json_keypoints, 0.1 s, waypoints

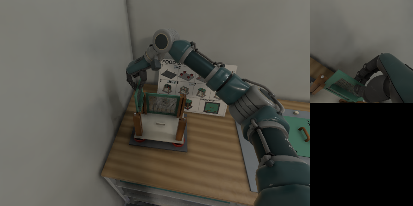R 596 23 314, 0 1 -100, 23 97 1, 1, tips 15 39 124, 23 54 125, 7 54 125, -10 43 56, -22 42 51. Base. Head -5 48. Camera 134 -9 721, 67 -5 -74, -8 -100 0
{"arm": {"points": [595.8, 22.0, 433.7, 593.9, 13.4, 313.6, 598.7, 33.4, 313.8], "thumb": [15.3, 38.7, 124.1], "index": [23.5, 54.1, 125.4], "middle": [7.1, 54.5, 124.8], "ring": [-10.4, 43.4, 55.6], "little": [-21.8, 41.8, 50.5]}, "base": [0.0, 0.0, 0.000], "head": [-0.083, 0.836]}

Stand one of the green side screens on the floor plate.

{"arm": {"points": [596.2, 23.9, 413.8, 594.5, 15.3, 293.7, 599.4, 35.0, 293.9], "thumb": [17.9, 54.8, 118.1], "index": [22.2, 45.6, 121.5], "middle": [5.5, 47.1, 121.2], "ring": [-10.7, 43.7, 55.3], "little": [-21.3, 41.8, 50.5]}, "base": [-0.2, -0.5, 0.000], "head": [-0.089, 0.835]}
